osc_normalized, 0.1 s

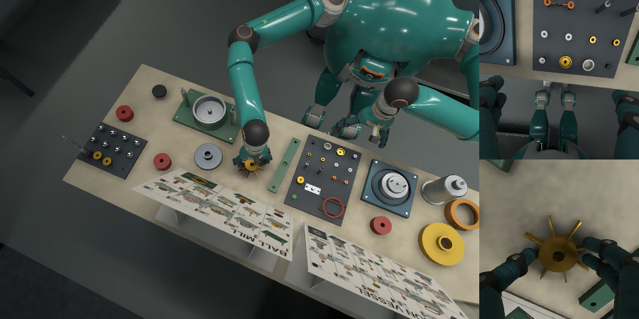R 601 -308 25, 0 0 -100, -55 84 0, 56, tips 0 -37 145, 12 36 146, -12 36 147. L 439 -10 140, 0 0 -100, 0 -100 0, 126, tips 0 75 145, 12 -74 147, -12 -74 147. Base. Camera 910 -245 917, -32 -11 -94, -34 94 0

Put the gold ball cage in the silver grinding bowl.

[0.000, -0.001, -0.009, 0.000, 0.000, 0.000, 0.10, 0.000, 0.000, 0.000, 0.000, 0.000, 0.000, 0.000, 0.000, 0.000, 0.000, 0.000, 0.000, 0.000, 0.000, 0.000, -1.00, 0.000, 0.000, 0.000, 0.000, 0.000, 0.000, 0.000, 0.000, 0.000, 0.000, 0.000, 0.000]
